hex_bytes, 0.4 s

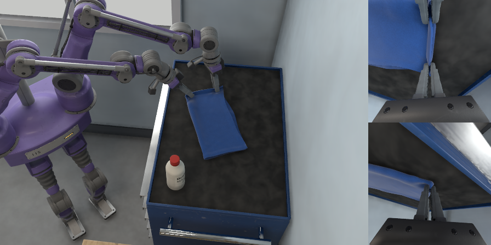R 19 1116 1006, 58 81 12, -37 13 92, 5. L 123 1117 1038, 17 98 -7, -38 13 92, 5. Camera 1134, 0 79 61, 100 0 0

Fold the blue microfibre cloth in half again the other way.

7967B7767803807816F117F17BB74B80E7FE854FFF
